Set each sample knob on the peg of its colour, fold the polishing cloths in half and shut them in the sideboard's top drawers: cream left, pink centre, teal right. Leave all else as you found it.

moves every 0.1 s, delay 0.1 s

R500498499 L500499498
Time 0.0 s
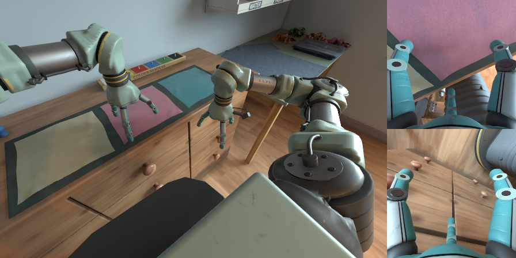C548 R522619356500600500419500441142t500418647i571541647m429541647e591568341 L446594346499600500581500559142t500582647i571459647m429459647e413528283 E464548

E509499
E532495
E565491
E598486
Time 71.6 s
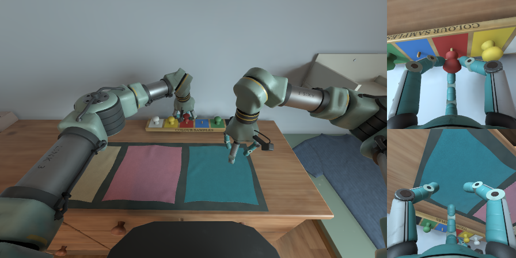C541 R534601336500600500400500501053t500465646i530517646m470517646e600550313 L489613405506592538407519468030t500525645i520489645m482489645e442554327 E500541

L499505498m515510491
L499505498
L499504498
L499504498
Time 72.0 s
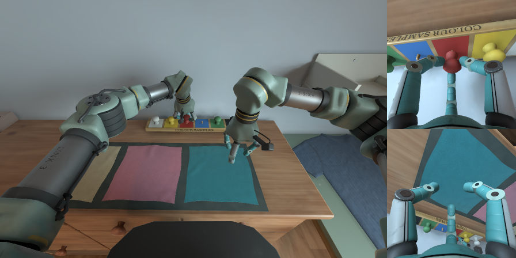C541 R534601336500600500400500501053t500465646i530517646m470517646e600550313 L489615405506592538407519468030t500525645i520489645m482489645e442556327 E500541

L499504498
L499504498
L499503498
L499502498
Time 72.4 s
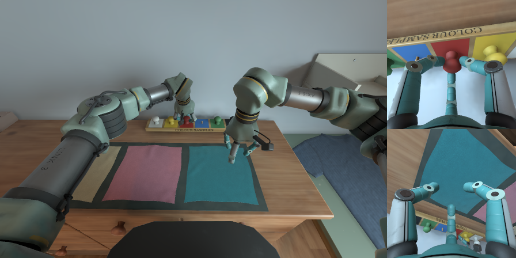C541 R534601336500600500400500501053t500465646i530517646m470517646e600550313 L489617405506592538407519468030t500525645i520489645m482489645e442557327 E500541

hold
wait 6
L499500498t500493498i491506496m508505496
Lt500499500i499501500m501501500
Lt500501500i501499500m499499500
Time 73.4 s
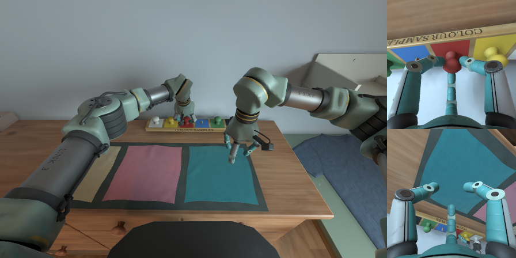C541 R534601336500600500400500501053t500465646i530517646m470517646e600550313 L489618406506592538407519468030t500525645i520489645m481489645e442557327 E500541

L499500498t500502500i502499500m499499500
L499500498
hold
Lt500505500i506497500m494496500
Lt500506500i507496501m491495501
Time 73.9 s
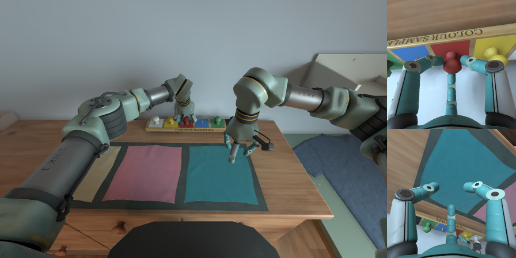C541 R534601336500600500400500501053t500465646i530517646m470517646e600550313 L489618405506592538407519468035t500528646i522488645m479488645e442558327 E500541

Lt500504500m490495501
Lt500502501m495497501
Lt500501501i502498501
hold
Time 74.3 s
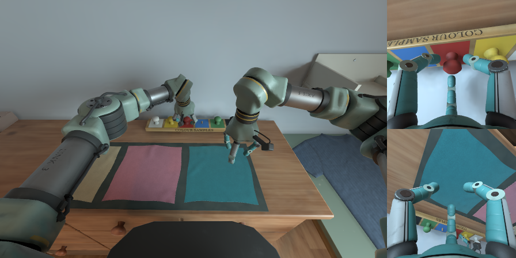C541 R534601336500600500400500501053t500465646i530517646m470517646e600550313 L489618405506592538407519468052t500534647i529484646m470483646e442558327 E500541

L499496497
L499492496
L498483492i501500500
L498472488
L493461484t500501500
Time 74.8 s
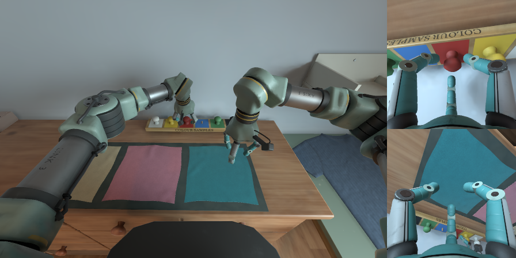C541 R534601336500600500400500501053t500465646i530517646m470517646e600550313 L489615404506592538407519468052t500534647i529483647m470483646e441556327 E500541

L485455480499499500500
L472458479499497500500
L458471480499495500500
L447484483499492500500
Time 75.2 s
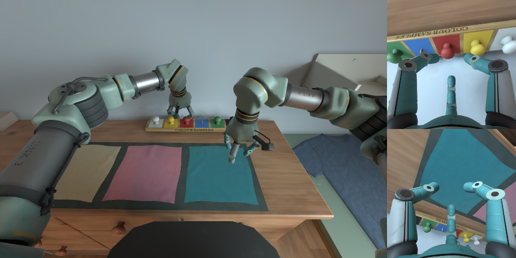C541 R534601336500600500400500501053t500465646i530517646m470517646e600550313 L483602399505592538408519466053t500535647i530483647m470483646e432548326 E500541

L440494485499491500500
L438498487499491499500
L437500488499491499500
L437500488499491500500
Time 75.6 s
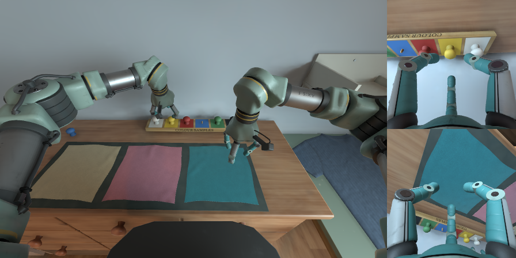C541 R534601336500600500400500501053t500465646i530517646m470517646e600550313 L465600394502593538412519458053t500535647i530483647m470483646e416545322 E500541

L437500487499491500500
L437499487498491500500
L438500487498491500500e463498479
L438500488499491500500
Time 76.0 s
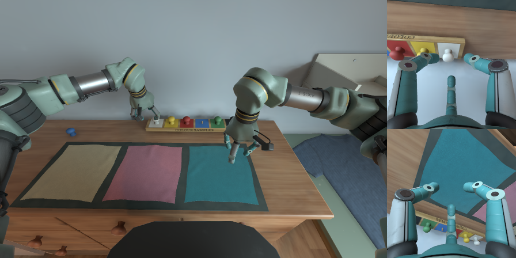C541 R534601336500600500400500501053t500465646i530517646m470517646e600550313 L444601391499593537416519449053t500535647i530483647m470483646e401545316 E500541

L439501488499491500500
L438502490499491500500
L438503492499491500500
L438506495499491500500
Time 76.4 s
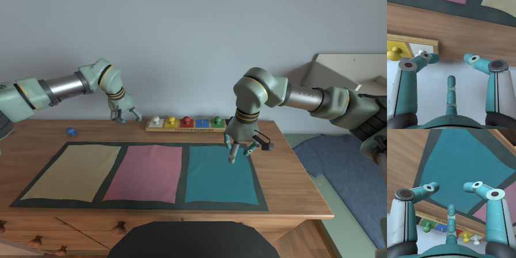C541 R534601336500600500400500501053t500465646i530517646m470517646e600550313 L424601388495593535422519440053t500535647i530483647m470483646e390545309 E500541

L439508499499492500500
L439510501499492500500
L439510503499493500500
L439511503500493500500
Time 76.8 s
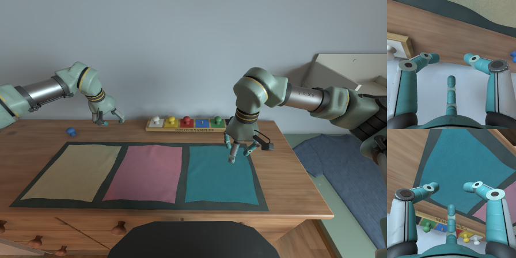C541 R534601336500600500400500501053t500465646i530517646m470517646e600550313 L404604388492594533428518433053t500535647i530483647m470483646e382547303 E500541

L439512503500493500500
L441511503500493500500
L446511503499493500500
L455508503500494501500
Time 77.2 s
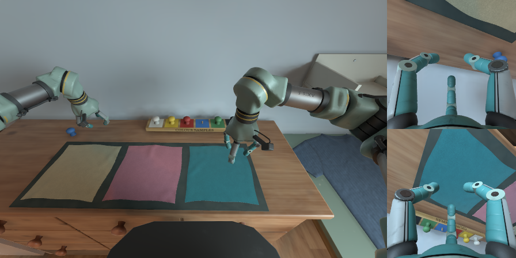C541 R534601336500600500400500501053t500465646i530517646m470517646e600550313 L385609389490594532433518428053t500535647i530483647m470483646e379550300 E500541

L468506502500496501500
L480503500500497501500
L490500499
hold
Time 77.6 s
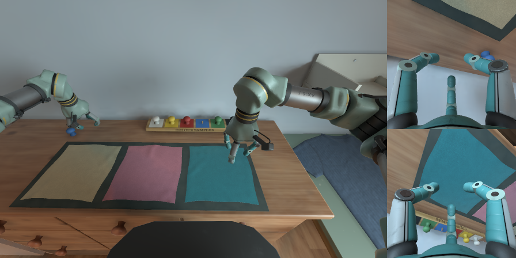C541 R534601336500600500400500501053t500465646i530517646m470517646e600550313 L374611390489594531437517424053t500535647i530483647m470483646e379552300 E500541

hold
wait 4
L503497500
hold
hold
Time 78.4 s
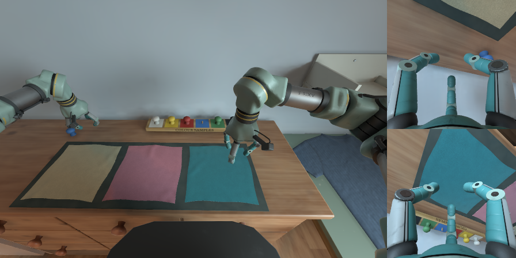C541 R534601336500600500400500501053t500465646i530517646m470517646e600550313 L373611390488594531437517424053t500535647i530483647m470483646e379553300 E500541

hold
hold
B500505500
B500516500
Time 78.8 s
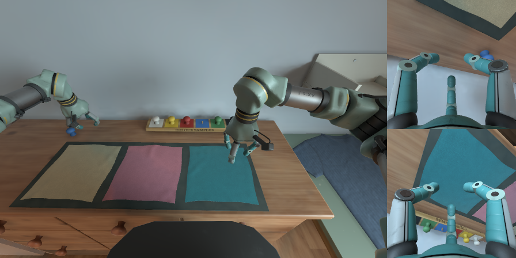C541 R534601336500600500400500501053t500465646i530517646m470517646e600550313 L373611390488594531437517424053t500535647i530483647m470483646e380552301 E500541

B500531500
L495501498 B500543500
B500548500
B500546500
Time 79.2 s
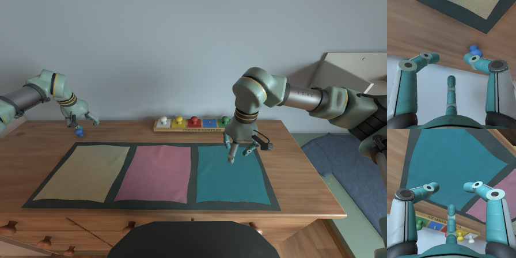C541 R533601336500600500400500501053t500465646i530517646m470517646e601550313 L372611390488594531437517424053t500535647i530483647m470483646e380553301 E500541

B500538500
B500524500
hold
hold
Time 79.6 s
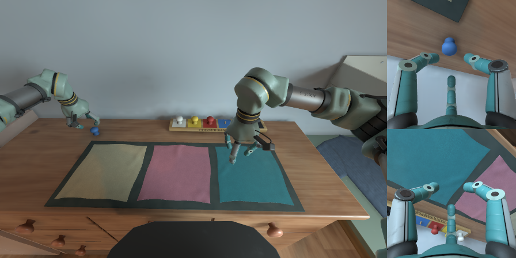C541 R536601336501600500400501501053t500465646i530517646m470517646e604550312 L375612390489594531437517424053t500535647i530483647m470483646e383552301 E500541

hold
hold
hold
hold
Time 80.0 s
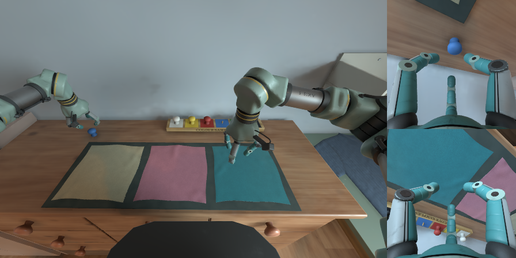C541 R533601336500600500400500501053t500465646i530517646m470517646e599550313 L373610390488594531437517424053t500535647i530483647m470483646e378552301 E500541

hold
hold
hold
hold
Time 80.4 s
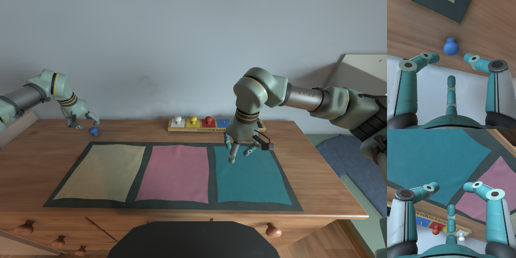C541 R534601336501600500400501501053t500465646i530517646m470517646e600550313 L374611390488594531437517424053t500535647i530483647m470483646e380552301 E500541

hold
hold
hold
L501500498
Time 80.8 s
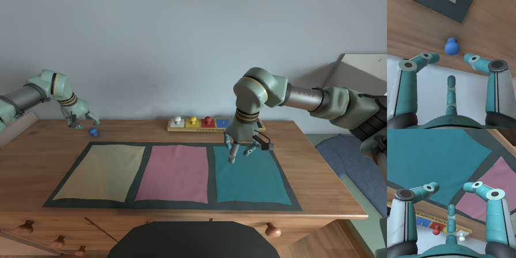C541 R534601336500600500400500501053t500465646i530517646m470517646e600550313 L374611390488594531437517424053t500535647i530483647m470483646e380552301 E500541

L501503499
L500508499
L500514500
L499519500
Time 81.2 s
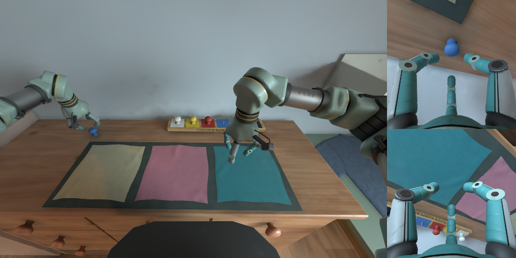C541 R534601336500600500400500501053t500465646i530517646m470517646e600550313 L373613390488594531437517424053t500535647i530483647m470483646e380553301 E500541

L500522500501500500500
L500522500
L501520499
L501515499
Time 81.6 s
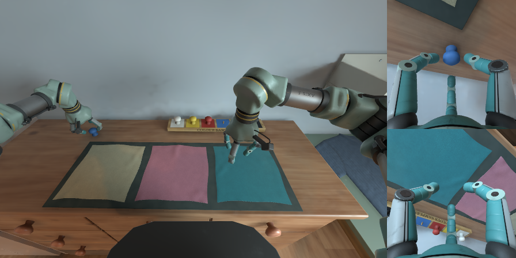C541 R534601336500600500400500501053t500465646i530517646m470517646e600550313 L373620391488594532437517424053t500535647i530483647m470483646e380557301 E500541

L501509499
L501504499
hold
hold
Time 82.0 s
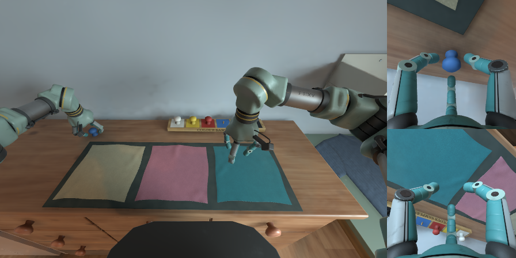C541 R534601336500600500400500501053t500465646i530517646m470517646e600550313 L373624391488594532437518424053t500535647i530483647m470483646e380559301 E500541

hold
Lt500498499i498501499m501501500
Lt500493498i491505497m508505498
Lt500498500i498501500m501501500
Lt500493499i491505498m508505498
Lt500501501i503498501m499499501
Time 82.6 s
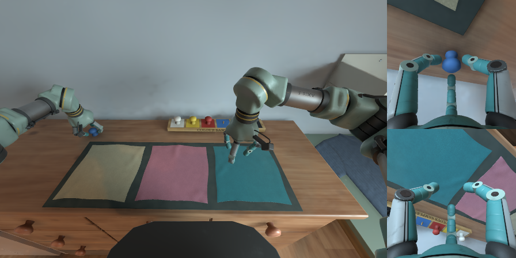C541 R534601336500600500400500501053t500465646i530517646m470517646e600550313 L373624391488594532437518424043t500531645i525486645m474485645e380560301 E500541

Li503498501
Lt500501501i501499501m499499501
Lt500494498i492505498m507504498
Lt500498500i498501500m502501500
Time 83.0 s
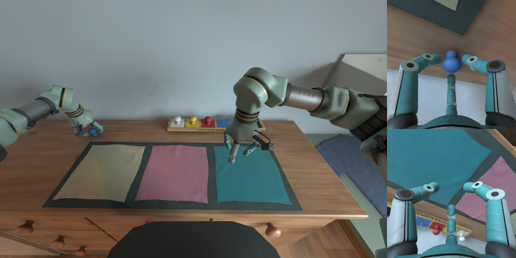C541 R534601336500600500400500501053t500465646i530517646m470517646e600550313 L373624391488594532437518424044t500531646i526485646m474485646e380560301 E500541

Lt500492498i491505497m509506497
Lt500501501i500500501m499500501
Lt500495499i492505498m507504498
Lt500489496i486509494m514508494
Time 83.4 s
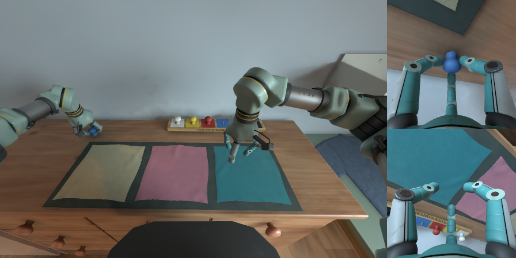C541 R534601336500600500400500501053t500465646i530517646m470517646e600550313 L373624391488594532437518424033t500526646i521488645m479488645e380560301 E500541

Lt500486494i483510491m517509491
Lm516509492
hold
hold
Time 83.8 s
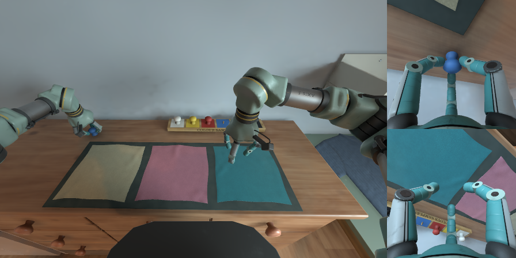C541 R534601336500600500400500501053t500465646i530517646m470517646e600550313 L373624391488594532437518424030t500525645i519489645m481489645e380560301 E500541

Li485510492
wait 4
L502493498
L503487497
L506474496500501500500
L510463495
L519454495500503500500
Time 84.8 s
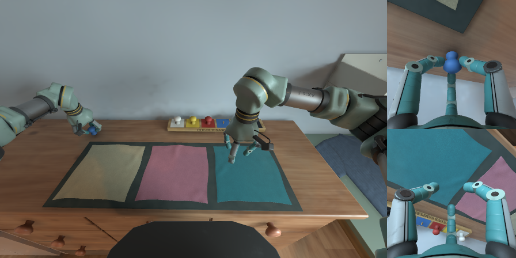C541 R534601336500600500400500501053t500465646i530517646m470517646e600550313 L373621391488594532437518424030t500525645i519489645m481489645e380558301 E500541

L529454494500504501500
L543463494501505501500
L553474495501507501500
L560485496501508500500
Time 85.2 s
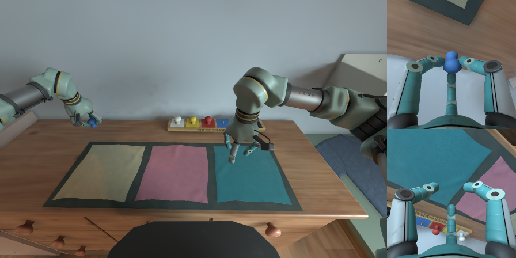C541 R534601336500600500400500501053t500465646i530517646m470517646e600550313 L381608390489594533434518427030t500525645i519489645m481489645e379551300 E500541

L562491497501508500500
L564495497501508500500
L564496496501508500500
L565496497501508500500
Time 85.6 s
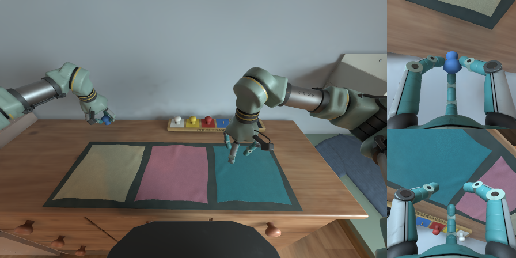C541 R534601336500600500400500501053t500465646i530517646m470517646e600550313 L400604389491593535428518433030t500525645i519489645m481489645e381549302 E500541

L564496498501508500500e524495520
L564496498501508501500
L563496498501508501500
L564496497501508500500
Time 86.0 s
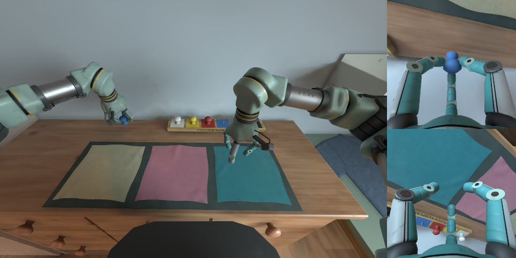C541 R534601336500600500400500501053t500465646i530517646m470517646e600550313 L421604389494593536422518440030t500525645i519489645m481489645e387547307 E500541

L564496497501508500500
L564496497501508500500
L564496498501508500500
L564496498501508500500
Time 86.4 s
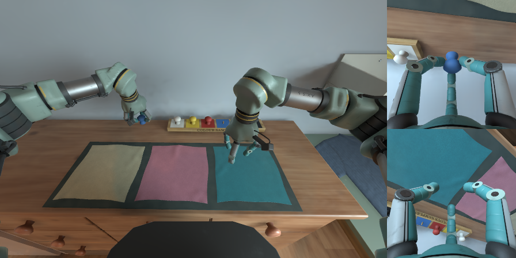C541 R534601336500600500400500501053t500465646i530517646m470517646e600550313 L441603388497593538417519447029t500525645i519489645m481489645e396546313 E500541

L564496498501508500500
L564496497501508501500
L563495497501508501500
L558495496501507501500
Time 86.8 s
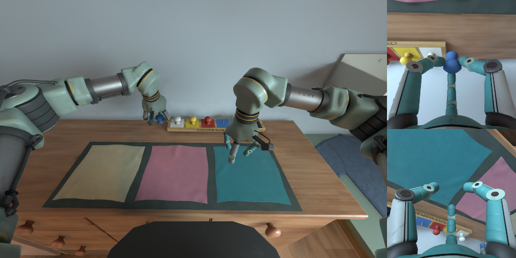C541 R534601336500600500400500501053t500465646i530517646m470517646e600550313 L462602388500592539413519455029t500525645i519489645m481489645e409546319 E500541

L552495497501506500500i485511491m515509492
L539497497501505500500
L527498498
L514499498
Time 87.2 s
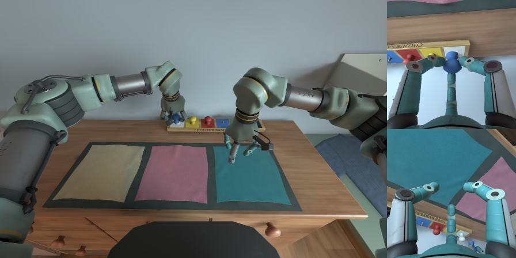C541 R534601336500600500400500501053t500465646i530517646m470517646e600550313 L480601387502592539409518462029t500525645i519489645m481489645e421545323 E500541

hold
hold
hold
hold
hold
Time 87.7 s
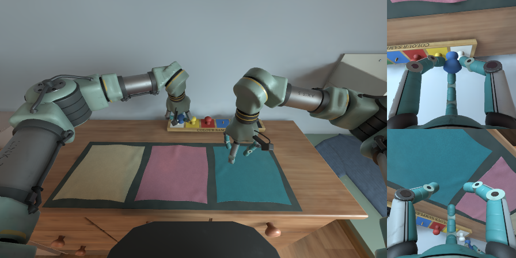C541 R534601336500600500400500501053t500465646i530517646m470517646e600550313 L483601387502592540409518463029t500525645i519489645m481489645e424545324 E500541

hold
L498499498
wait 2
L498498499
hold
L499498499
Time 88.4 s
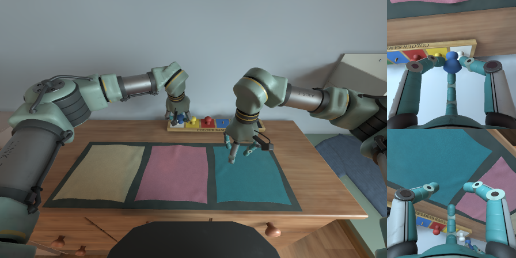C541 R534601336500600500400500501053t500465646i530517646m470517646e600550313 L483601387502592540409518463029t500525645i519489645m481489645e423545324 E500541

hold
B500494500
B500483500
B500470500
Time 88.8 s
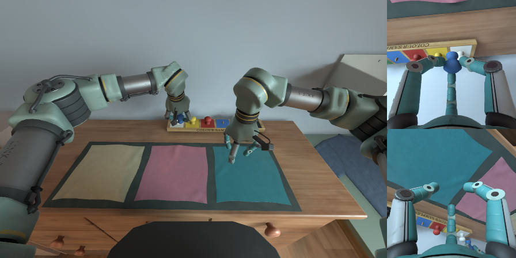C541 R534601336501600500400501501053t500465646i530517646m470517646e600550313 L483601387503592540409519463029t500525645i519489645m481489645e424545324 E500541

B500458500
B500449500
B500443501
B500440501
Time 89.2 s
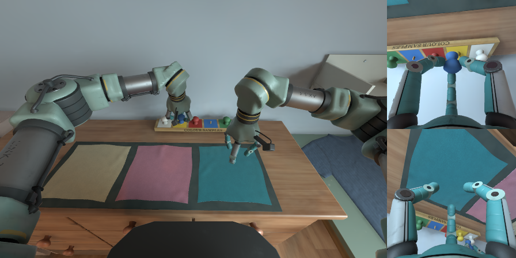C541 R534601336500600500400500501053t500465646i530517646m470517646e598550312 L484601387502592539409518463029t500525645i519489645m481489645e421545324 E500541

L497499499 B500441500
B500446500
B500453500
B500462500
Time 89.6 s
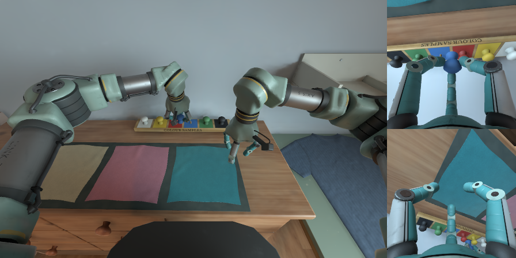C541 R533601336500600500400500501053t500465646i530517646m470517646e596550313 L483601387502592540409518463029t500525645i519489645m481489645e420545324 E500541

Li485510492m514510493 B500473500
B500487500
hold
hold
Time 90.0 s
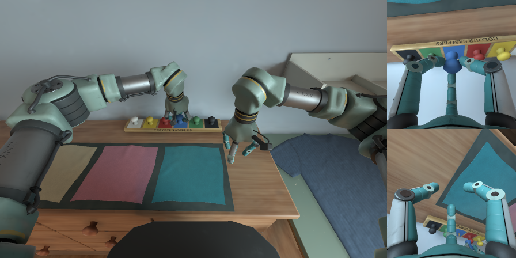C541 R532601336500600500400500501053t500465646i530517646m470517646e597550313 L481601387502592540409518463029t500525645i519489645m480490645e420546324 E500541

hold
hold
hold
hold
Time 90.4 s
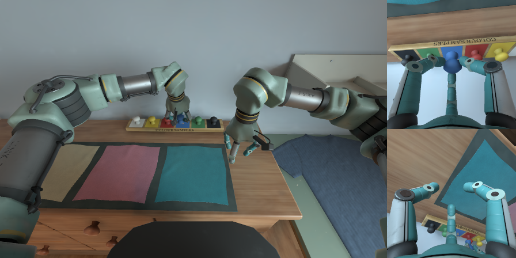C541 R534601336500600500400500501053t500465646i530517646m470517646e600550313 L483601387503592539409519463029t500525645i519489645m480490645e424546324 E500541

hold
hold
L498500502
L499501506
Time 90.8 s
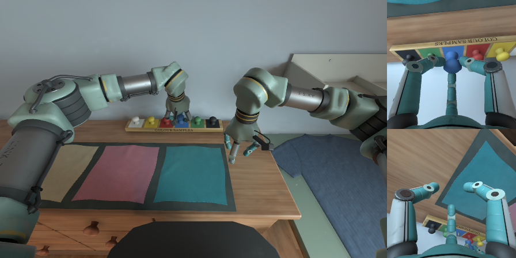C541 R534601336500600500400500501053t500465646i530517646m470517646e600550313 L483601387502592540409518463029t500525645i519489645m480490645e423545324 E500541

L500504514500499500500
L499507521
L499511529500498500500
L498514533
